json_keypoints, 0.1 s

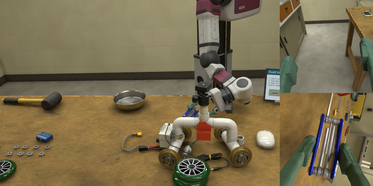R 299 -525 55, -41 -84 -34, -31 -22 92, 36. L 436 475 228, 71 -68 -22, -64 -74 21, 100. Camera 1127 -1280 669, -77 48 -42, 56 82 -9
{"right": {"points": [348.2, -424.3, 95.9, 307.3, -519.3, 28.8, 289.8, -531.7, 80.6]}, "left": {"points": [351.1, 555.6, 253.8, 397.2, 430.3, 240.3, 474.4, 518.8, 215.5]}}

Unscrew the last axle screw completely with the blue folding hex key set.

{"right": {"points": [353.3, -419.8, 81.1, 301.8, -522.5, 44.8, 298.2, -525.6, 64.6]}, "left": {"points": [351.2, 555.7, 253.7, 397.1, 430.4, 240.3, 474.4, 518.8, 215.5]}}
